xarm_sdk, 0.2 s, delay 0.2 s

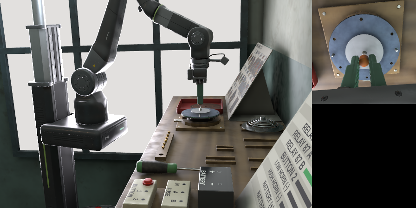R 564 -49 93, 0 0 -100, 23 -97 0, 15. Base. Camera 893 -1253 378, -38 90 -23, 93 38 -4
arm.set_servo_cartesian([564.2, -49.4, 93.2, -180.0, 0.2, 13.3])
arm.set_gripper_position(116)
base.move(0.0, 0.0, 0.0)

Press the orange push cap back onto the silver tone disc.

arm.set_servo_cartesian([565.0, -50.5, 79.7, -180.0, 0.1, 13.3])
arm.set_gripper_position(63)
base.move(0.1, -0.1, 0.0)
